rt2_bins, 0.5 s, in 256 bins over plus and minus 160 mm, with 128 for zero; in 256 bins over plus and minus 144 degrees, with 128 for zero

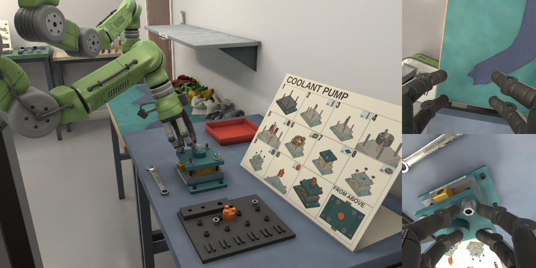R 449 -28 96, 36 -8 -93, 22 98 0, 19, tips 19 -18 146, 18 17 147, -18 16 146, -18 -16 146. L 295 560 170, 0 0 -100, 92 39 0, 55, tips 19 35 146, 18 -36 146, -18 -35 147, -18 35 146. Base. Camera 369 -899 481, 13 92 -38, 99 -14 -1

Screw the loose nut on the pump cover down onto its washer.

0 124 139 128 128 128 181 217 128 128 128 128 128 128 128 128 128 128 128 128 128 128 128 128 128 128 144 128 128 128 128 128 128 128 128 128 128 128 128 128 128 128
